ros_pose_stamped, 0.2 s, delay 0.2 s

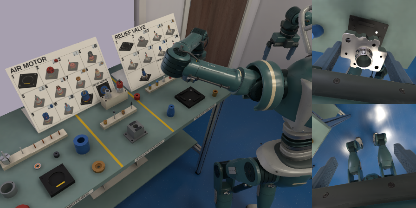R 351 -27 242, 0 0 -100, 0 -100 0, 110. L 352 378 153, 0 0 -100, 58 -81 0, 82. Base. Camera -619 700 920, 71 -12 -70, -11 -99 5
right_pose: {position: {x: 0.3513, y: -0.0268, z: 0.2422}, orientation: {x: -1.000, y: 0.000, z: 0.000, w: 0.001}}
right_gripper: {position: 0.1100}
left_pose: {position: {x: 0.3516, y: 0.3778, z: 0.1527}, orientation: {x: -0.952, y: -0.306, z: -0.002, w: 0.001}}
left_gripper: {position: 0.0818}
base: {forward: 0.0000, left: 0.0000, turn_left: 0.000}

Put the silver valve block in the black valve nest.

right_pose: {position: {x: 0.3514, y: -0.0265, z: 0.2422}, orientation: {x: -1.000, y: 0.001, z: 0.000, w: 0.000}}
left_pose: {position: {x: 0.3517, y: 0.3779, z: 0.1533}, orientation: {x: -0.952, y: -0.306, z: -0.002, w: 0.001}}
left_gripper: {position: 0.0718}
base: {forward: 0.0049, left: -0.0106, turn_left: -0.001}
